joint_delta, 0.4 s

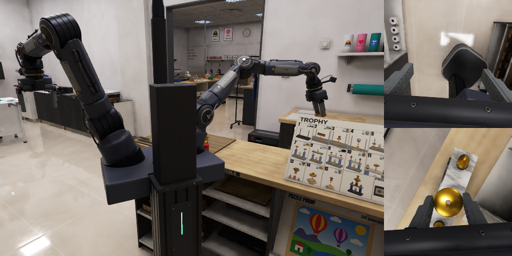R joints 75 34 -65 57 48 69 -12, -105 -793 1122, -14 -31 -94, -91 42 0, 46. L joints 10 -11 -17 100 -21 81 4, 277 439 1184, 0 0 -100, 50 -86 0, 110. Torso joints 591. Base. Camera -874 255 1361, 88 -40 -27, -41 -91 0

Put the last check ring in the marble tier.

R505499506510507488490490
